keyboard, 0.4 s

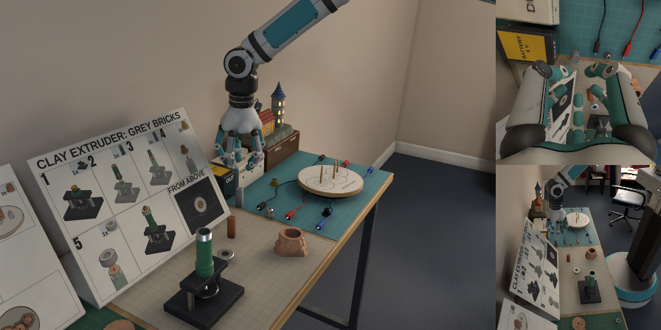R -8 445 1012, 0 100 0, 18 0 -98, 44, tips 0 -30 147, 28 -9 147, 17 24 146, -18 24 146, -28 -9 147. Camera 584, 1 41 91, 100 -2 0

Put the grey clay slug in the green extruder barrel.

> d2 f33 w15
